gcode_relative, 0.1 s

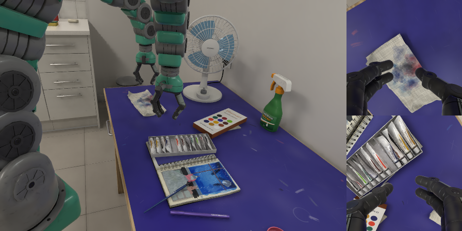R 544 -203 108, 1 0 -100, -25 97 0, 36, tips 0 -27 145, 12 26 147, -12 26 147. L 751 91 89, 3 -1 -100, 47 -88 3, 36, tips 0 27 145, 12 -26 146, -12 -26 146. Camera -11 -615 498, 71 50 -50, 60 -80 7

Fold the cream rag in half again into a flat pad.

T1 G91 G1 X-15.0 Y-19.3 Z-2.0 A-0.2 B0.1 C-4.9 S36.3
T2 G91 G1 X-4.0 Y-3.2 Z0.1 A0.0 B-0.1 C-4.5 S36.2
